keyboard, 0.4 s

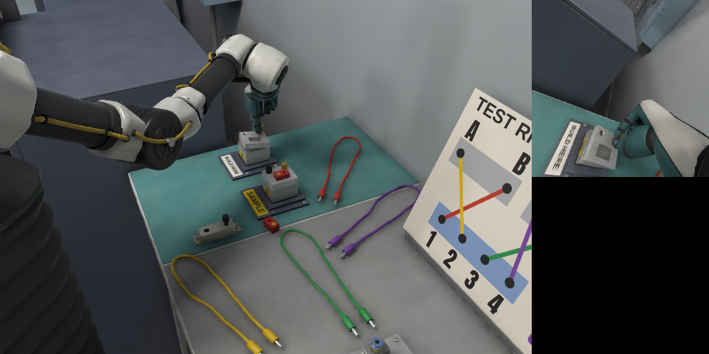R -41 630 1026, 0 100 0, -15 0 99, 0, tips 15 38 125, 17 53 125, 6 43 74, -10 40 66, -21 39 59. Base. Camera 717, -2 61 79, 100 3 0

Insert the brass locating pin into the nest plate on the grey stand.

> f3 thumb 0 1 -1 index 0 -3 -1 middle 1 0 -5 ring 0 1 -4 little 0 1 -4
